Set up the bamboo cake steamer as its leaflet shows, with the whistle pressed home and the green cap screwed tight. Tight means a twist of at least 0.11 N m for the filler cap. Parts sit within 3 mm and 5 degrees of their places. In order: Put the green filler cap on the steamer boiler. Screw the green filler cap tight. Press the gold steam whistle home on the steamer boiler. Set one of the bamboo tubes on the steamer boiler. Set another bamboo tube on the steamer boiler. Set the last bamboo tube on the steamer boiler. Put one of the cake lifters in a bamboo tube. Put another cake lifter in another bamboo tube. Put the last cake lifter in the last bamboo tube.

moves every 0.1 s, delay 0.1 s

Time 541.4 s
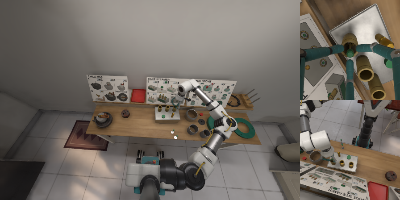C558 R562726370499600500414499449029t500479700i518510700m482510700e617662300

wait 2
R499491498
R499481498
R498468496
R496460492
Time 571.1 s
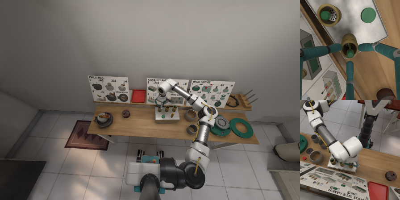C558 R523731371498600497414497449040t500473700i523514699m478513700e595663319

hold
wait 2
R499491499
R500483499
R500470497
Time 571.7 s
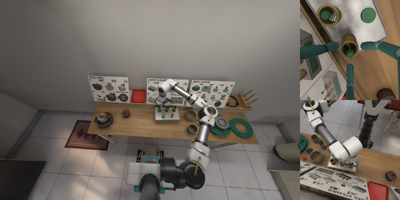C558 R523731371498600497414497449048t500469700i526515699m474515700e595662319

R501461495
R504454491
R509450486500501499500
R518454479500503499500
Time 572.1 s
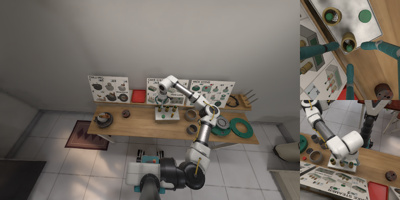C558 R524720370498600498414497449048t500469700i526515699m474515700e596657318

R526460473500504499500
R532469469500505500500
R535477465500505500500
R536483464500506500500
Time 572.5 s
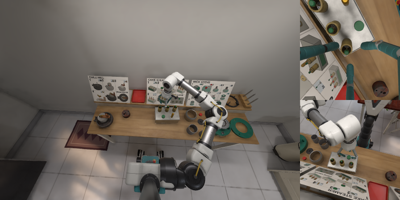C558 R532706363499600498412498452048t500469700i526515699m474515700e604652313

R537487462500506499500
R538491462500506499500
R540493461499506499500
R540495460499505499500
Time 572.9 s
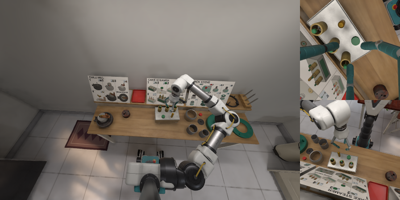C558 R544702351499600500409499458048t500469700i526515699m474515700e616651302

R541496460499505499500
R541498460500505499500
R540499460500506499500
R537499463500506499500
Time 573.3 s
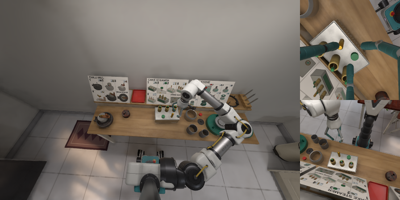C558 R558701338499600500407499464048t500469700i526515699m474515700e627652288

R532499468499505500500
R526499475499504500500
R520500480
R512500487
